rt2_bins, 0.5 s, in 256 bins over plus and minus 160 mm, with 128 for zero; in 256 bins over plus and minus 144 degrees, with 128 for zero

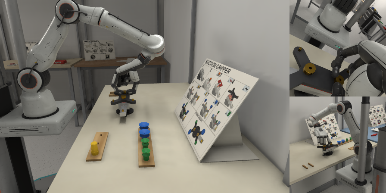R 484 42 934, -11 2 -99, -97 21 11, 1, tips 23 48 153, 38 77 156, 9 63 90, -14 59 80, -31 59 72. Base. Camera 560 -977 1253, 3 95 -31, 100 -4 -2

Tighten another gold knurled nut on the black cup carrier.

0 128 127 129 128 128 119 255 126 129 128 128 127 128 128 128 127 128 128 128 128 128 128 128 128 128
